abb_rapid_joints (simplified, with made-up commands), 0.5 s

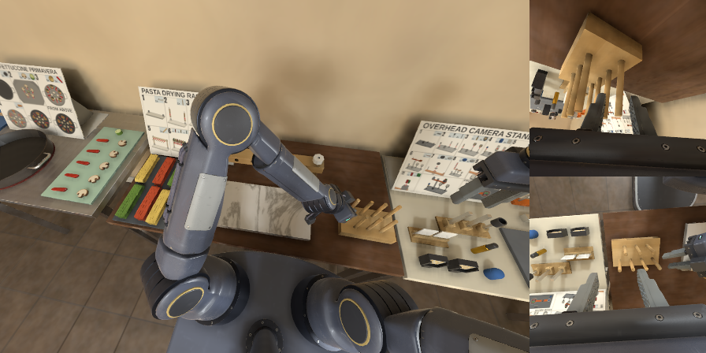R joints -16 -13 -25 97 -26 92 -11, 293 -394 368, 0 0 -100, 0 100 0, 52. L joints -38 54 15 111 44 -18 -66, 367 -228 131, 35 -61 -71, 87 50 0, 32. Torso joints 530. Base. Camera 42 9 731, 55 9 -83, 16 -99 0
T_ROB_R: MoveAbsJ [-15.9,-13.4,-25.2,96.7,-25.6,91.8,-10.7], v10, fine, tool0;
T_ROB_R: g_MoveTo 51.8;
T_ROB_L: MoveAbsJ [-38.0,53.6,15.4,110.9,44.1,-18.2,-65.9], v10, fine, tool0;
T_ROB_L: g_MoveTo 31.8;
Set_torso [529.7];
Set_base [0.0,0.0,0.0];

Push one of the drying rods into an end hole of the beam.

T_ROB_R: MoveAbsJ [-15.9,-13.4,-25.2,96.7,-25.5,92.0,-10.7], v10, fine, tool0;
T_ROB_L: MoveAbsJ [-37.4,56.6,16.4,108.4,44.2,-19.2,-67.4], v40, fine, tool0;
T_ROB_L: g_MoveTo 31.3;
Set_base [0.0,0.1,0.0];
